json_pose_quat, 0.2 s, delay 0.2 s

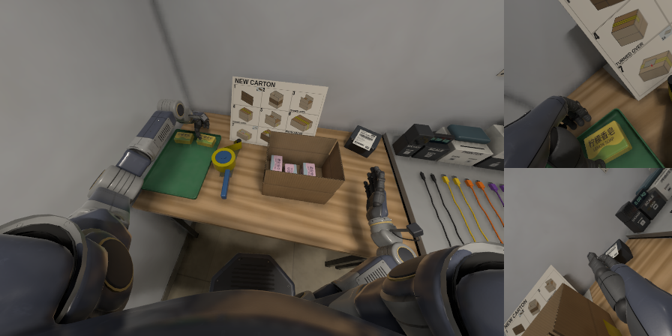R 409 -325 933, 73 68 0, 68 -73 0, 29, tips 55 104 75, 26 143 96, 5 153 102, -18 145 97, -40 123 85. L 688 276 857, 0 0 -100, -98 19 0, 62, tips 15 -8 125, 21 -85 126, 4 -86 126, -12 -86 121, -27 -88 109. Base. Head 3 56. Camera 104 5 1435, 56 3 -83, 6 -100 0
{"right": {"position": [0.409, -0.325, 0.933], "rotation": [0.260, -0.658, -0.260, -0.657], "gripper": 0.029, "thumb": [0.055, 0.104, 0.075], "index": [0.026, 0.143, 0.096], "middle": [0.005, 0.153, 0.102], "ring": [-0.018, 0.145, 0.097], "little": [-0.040, 0.123, 0.085]}, "left": {"position": [0.688, 0.276, 0.857], "rotation": [0.000, 0.636, -0.772, 0.001], "gripper": 0.062, "thumb": [0.015, -0.008, 0.125], "index": [0.021, -0.085, 0.126], "middle": [0.004, -0.086, 0.126], "ring": [-0.012, -0.086, 0.121], "little": [-0.027, -0.088, 0.109]}, "base": [0.000, 0.000, 0.000], "head": [0.060, 0.978]}

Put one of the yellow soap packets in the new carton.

{"right": {"rotation": [0.260, -0.657, -0.260, -0.658], "index": [0.027, 0.144, 0.097], "ring": [-0.017, 0.145, 0.098], "little": [-0.040, 0.123, 0.086]}, "left": {"position": [0.693, 0.276, 0.823], "rotation": [0.001, 0.633, -0.774, 0.001], "gripper": 0.069, "thumb": [0.015, -0.005, 0.125], "index": [0.021, -0.089, 0.126], "middle": [0.004, -0.089, 0.126], "ring": [-0.012, -0.090, 0.121], "little": [-0.027, -0.089, 0.109]}}
